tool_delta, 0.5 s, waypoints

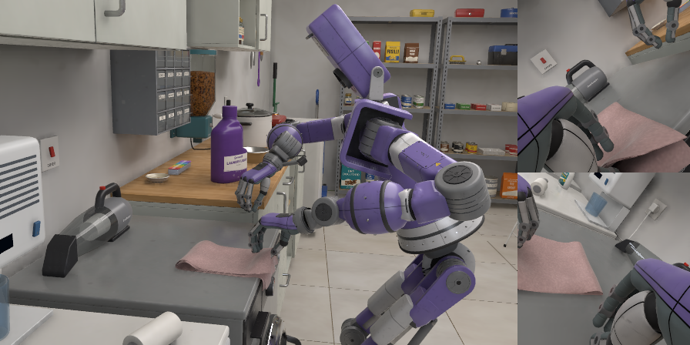R -11 415 1463, -16 98 -13, -76 -21 -61, 6, tips 15 36 124, 21 57 125, 4 57 125, -12 58 122. L 24 463 1250, -37 91 21, 79 42 -44, 18, tips 16 -28 124, 21 -61 125, 4 -60 126, -12 -61 122. Camera 502, 0 21 98, 100 -2 0

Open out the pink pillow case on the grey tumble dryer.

R500500500500500500499t500500500i500500500m500501500r500501500 L499507500500500500482t499490500i500510500m500511500r500510500
